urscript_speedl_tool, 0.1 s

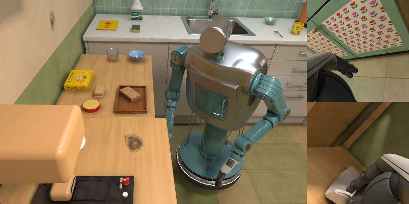R -52 1176 1058, -43 90 -7, -89 -43 -16, 3, tips 14 34 125, 25 51 126, 6 52 125. L 417 1071 813, 0 100 0, 68 0 73, 96, tips 15 12 123, 21 -106 124, 4 -106 125. Camera 1519, 2 58 82, 100 -3 0

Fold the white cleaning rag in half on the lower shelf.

speedl(in_tool([-0.007, -0.042, 0.009, 0.03, -0.02, 0.03]), a=5) # right
rq_move(255) # right
set_thumb([0.000, 0.000, 0.000]) # right
set_index([0.000, 0.000, 0.000]) # right
set_middle([0.000, 0.000, 0.000]) # right
speedl(in_tool([0.000, 0.000, 0.000, 0.00, 0.00, 0.00]), a=5) # left
rq_move(0) # left
set_thumb([0.000, 0.000, 0.000]) # left
set_index([0.000, 0.000, 0.000]) # left
set_middle([0.000, 0.000, 0.000]) # left
